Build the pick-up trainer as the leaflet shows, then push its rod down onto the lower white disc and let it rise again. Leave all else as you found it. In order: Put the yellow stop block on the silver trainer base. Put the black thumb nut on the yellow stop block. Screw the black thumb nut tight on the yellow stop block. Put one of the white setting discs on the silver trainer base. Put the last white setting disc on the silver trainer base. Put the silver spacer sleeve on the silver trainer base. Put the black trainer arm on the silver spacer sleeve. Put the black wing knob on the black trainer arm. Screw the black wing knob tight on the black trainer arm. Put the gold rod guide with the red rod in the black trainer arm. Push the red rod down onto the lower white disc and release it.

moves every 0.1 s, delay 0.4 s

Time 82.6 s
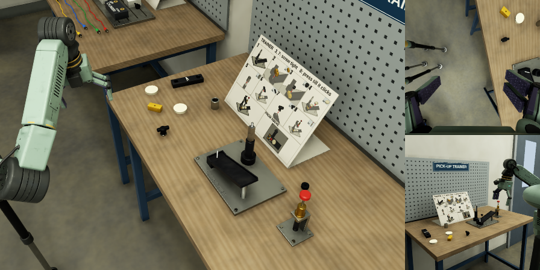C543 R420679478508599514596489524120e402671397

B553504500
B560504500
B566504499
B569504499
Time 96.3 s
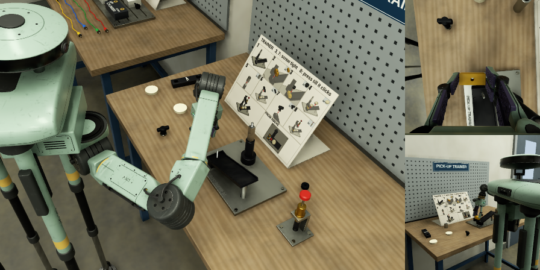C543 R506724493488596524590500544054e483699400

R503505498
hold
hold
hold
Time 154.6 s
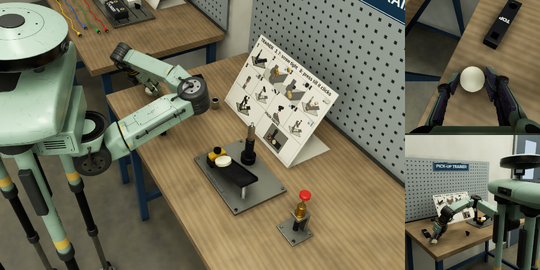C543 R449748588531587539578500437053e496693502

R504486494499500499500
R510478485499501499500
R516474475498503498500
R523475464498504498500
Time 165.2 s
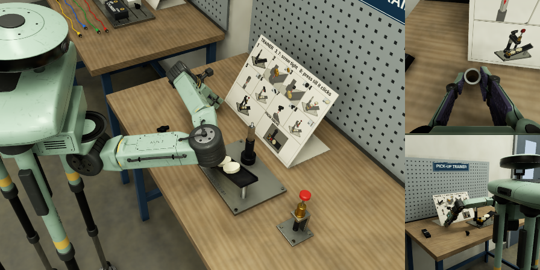C543 R514740560552577537558500419031e506695450

R514466461500505500500
R515468459500504500500
R516469458500504500500
R517470457500504500500
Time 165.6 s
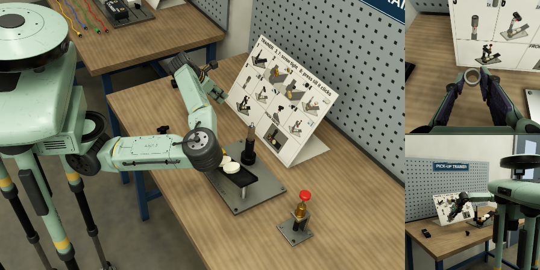C543 R519725547554577535554500416031e502689437

R516471457499505500500
R516472456499505500500
R516473456500505500500
R517474455500504500500
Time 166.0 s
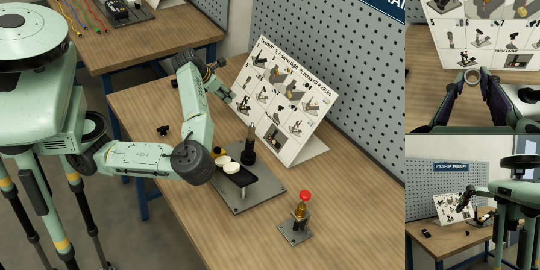C543 R525712530556576532549501413031e495686422

R517476455500504500500
R517479455499505500500e484505478
R517483455499505500500
R514493461500504500500
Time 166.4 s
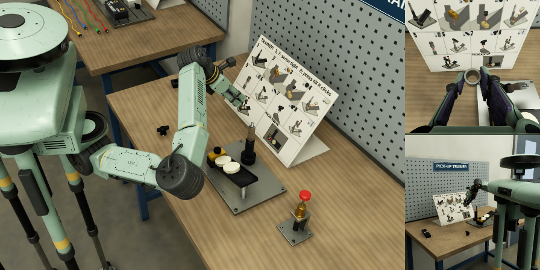C543 R532700511558577528544501410031e487686410

R512501469500503499500
R507507482
R503508492499501500500
R501505497
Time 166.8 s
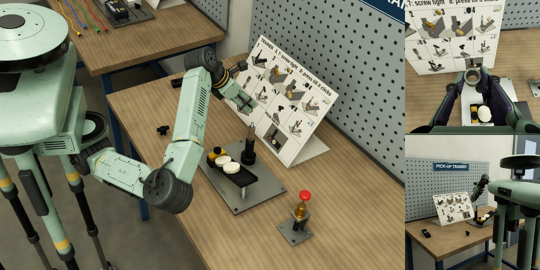C543 R539694493559577525538501408031e481689401

hold
hold
hold
hold
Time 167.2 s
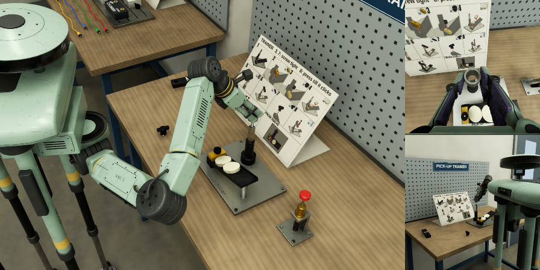C543 R541696488560577523536500407031e479691398

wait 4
R500503500
R500506500
R500511500
R500514500501500500500
R500516500
R500515501
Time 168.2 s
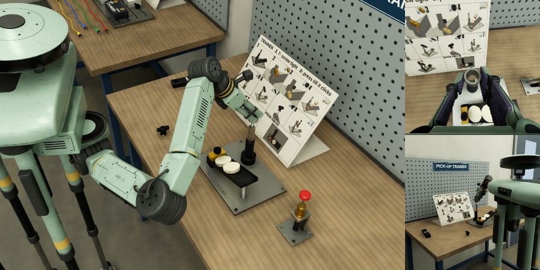C543 R541697488560577523536500407031e479692398

R500516500
R499519500
R500524500
R500525500
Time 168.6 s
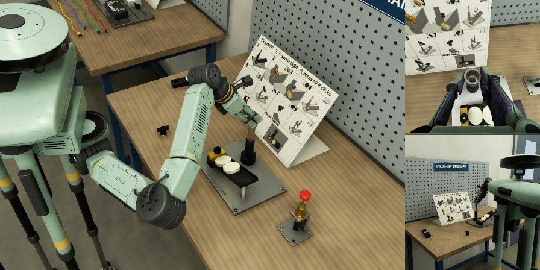C543 R541703488560577524536500407031e478695396

R500523500
R500518500
R500512500
R500507500
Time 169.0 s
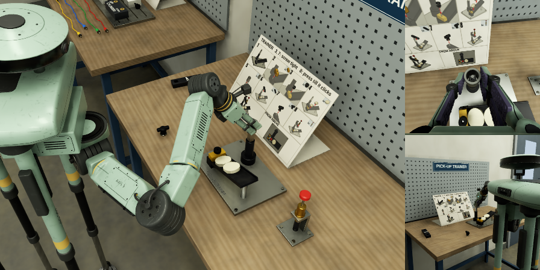C543 R540711488560577524536500407031e477700394

hold
hold
R500501500500500500515
hold
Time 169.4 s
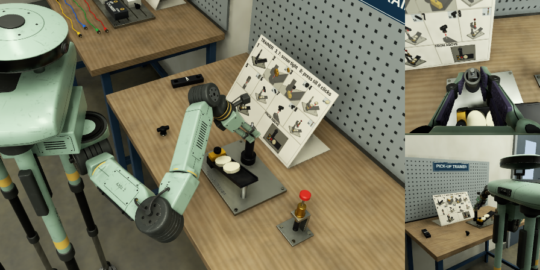C543 R540718488560576524536500407031e477703393

hold
hold
hold
hold
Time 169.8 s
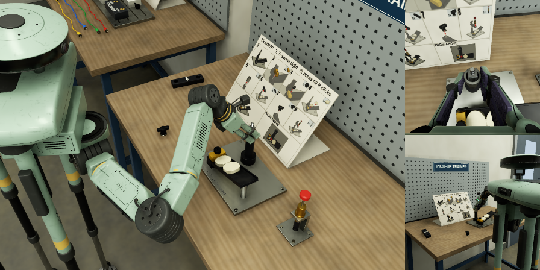C543 R540718488560576524537500407035e477704393

R496494499
R490487497499498500500
R480477498499493501500
R471471501499486501500
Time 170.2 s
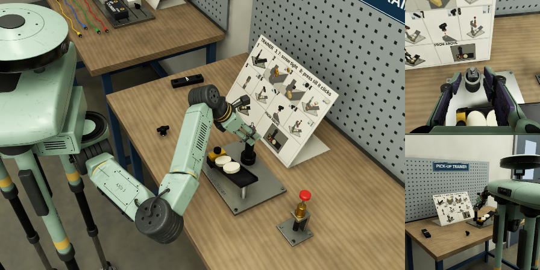C543 R540718488560576524536500407047e477704393

R465471512499477502500e499501499
R464476524498470503513e510505507
R466485537498465504500
R467492546497463503500
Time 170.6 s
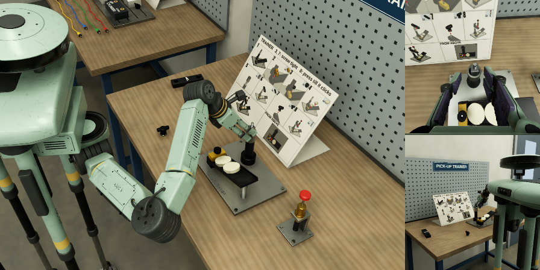C543 R533710488557577529545500411047e474701392

R470498550497464503500
R473503551496465502500
R476506551496464502500
R476508552497464501500
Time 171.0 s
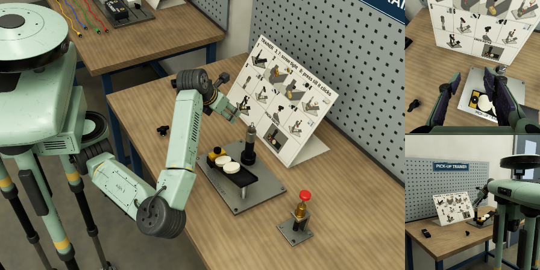C543 R519703501536580548580500441057e481703397

R478509552497464501500e533508554
R478510553497464500500
R480512553496465499500
R481513551496465499500
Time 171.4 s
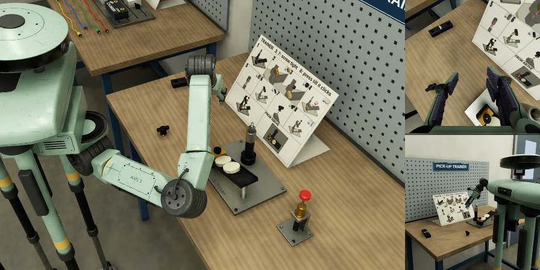C543 R508705522507584554599500487060e495703414

R481514551497465498500
R482514550498466498500
R483515551498465497500
R484516551497464496500
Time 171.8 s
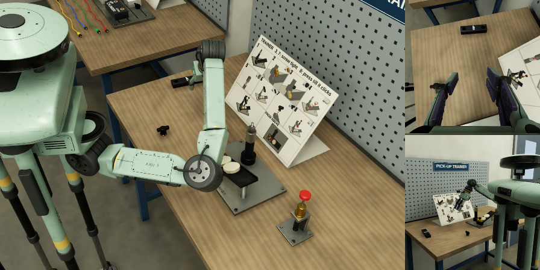C543 R499709544481587545592501538060e506705440

R484518551498465496500e493491570
R484519550499465496500e487486567
R485520550499465496500e480480565
R486521550499465495500e472477567
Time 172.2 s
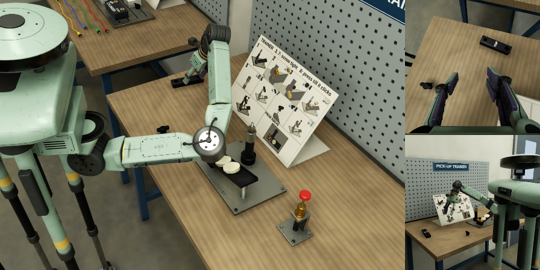C543 R492716564465589527562501578060e508704468

R488523549500465495500e465482568
R489525546501466495500
R491527538502470495500
R493528530502476496500
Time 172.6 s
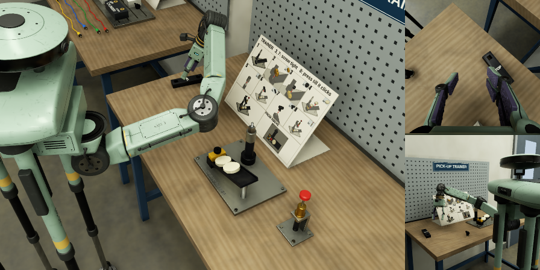C543 R486724585460591506516501599060e500697497

R497522518501485497500
R500515508501492498500
R502507502
hold
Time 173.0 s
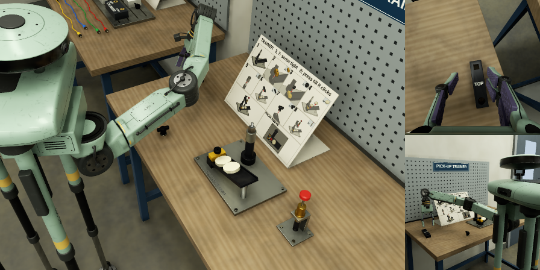C543 R482734601465593490473500596060e484697521

hold
hold
hold
R500504499500500500496
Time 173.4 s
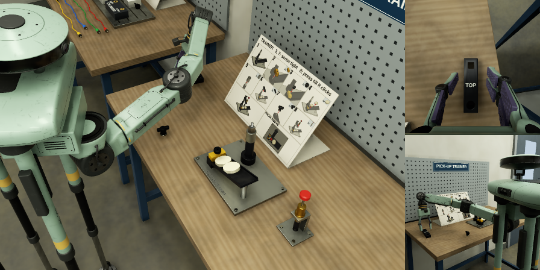C543 R481738603468594488466500594060e482699524

R500508499
R501514498
R501517498500500500492
R501518498
R500514499
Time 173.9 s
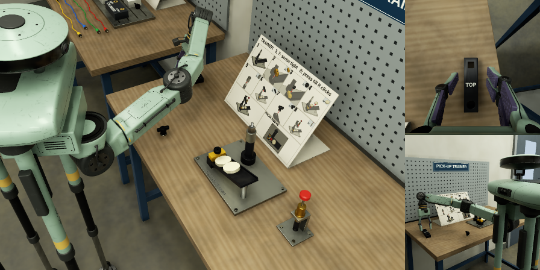C543 R481739603468594489466500594056e483700523

R500510500
R500506500
hold
R500501500
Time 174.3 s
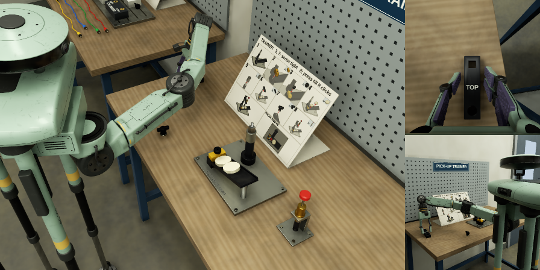C543 R482746602468594488466500594048e485703522

hold
R500500500500500500478
hold
hold
